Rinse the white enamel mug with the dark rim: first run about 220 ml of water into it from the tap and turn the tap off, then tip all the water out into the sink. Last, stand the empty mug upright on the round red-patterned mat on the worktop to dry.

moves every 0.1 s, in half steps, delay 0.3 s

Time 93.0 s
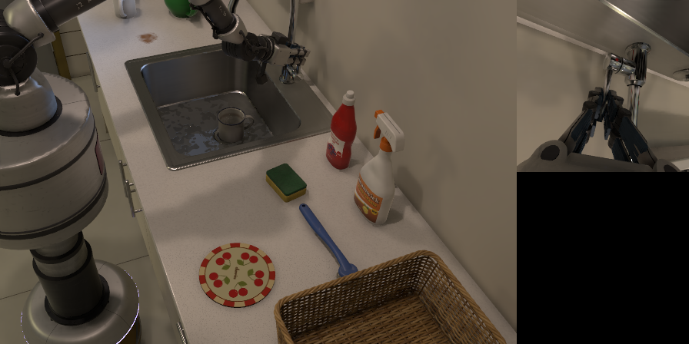C545 R537707582566547559436494577011e450612521

R486502494508500479500
R478504490510500469500
R474506489512500465500
R472508490512500462500
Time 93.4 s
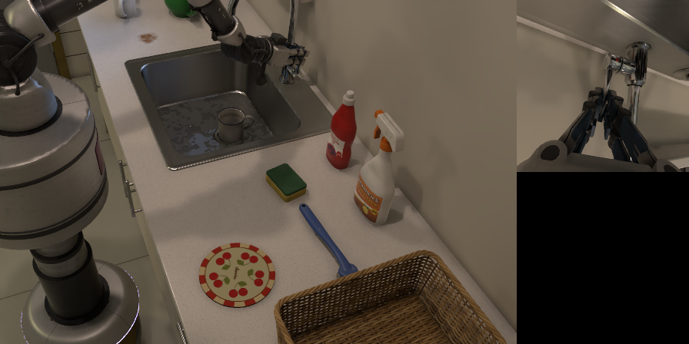C545 R537708582568543560436495577011e450613521

R474510489511500464500
R475512490510500467500
R479512492507500472500
R486508494504500483500
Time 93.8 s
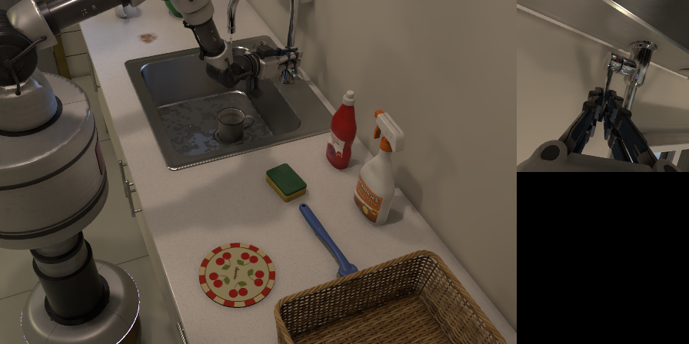C545 R532709580576519563436503577011e452621523

R492504497499500493500
hold
hold
hold
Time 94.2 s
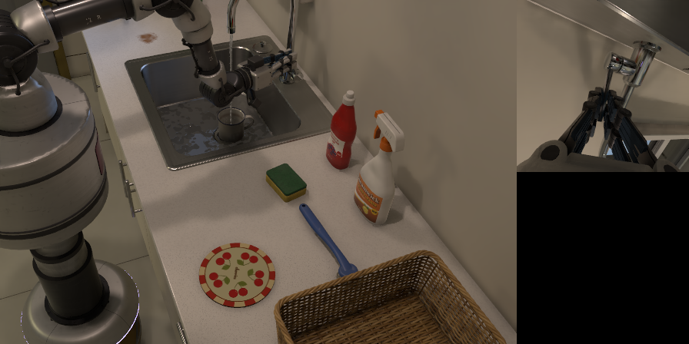C545 R529710579577502563437508577011e454631524

hold
hold
hold
hold
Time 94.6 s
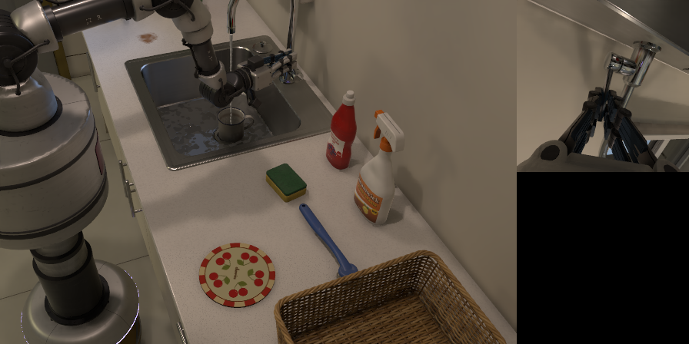C545 R529710579577502563437508577011e454631524

hold
hold
hold
hold
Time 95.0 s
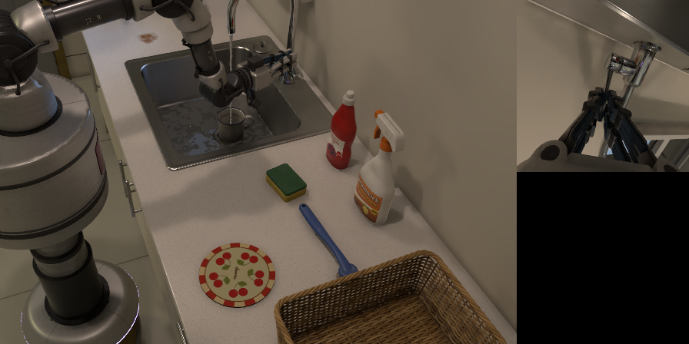C545 R529710579577502563437508577011e454631524

hold
hold
hold
hold
